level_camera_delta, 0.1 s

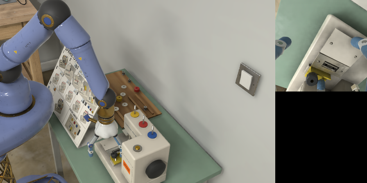R -83 954 875, 0 100 0, 87 0 50, 120, tips 0 -68 147, 59 34 147, -59 34 147. Base. Camera 1037, 2 61 79, 100 -4 0

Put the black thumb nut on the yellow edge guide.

R495500500500500500501t500499500i500500500m500500500
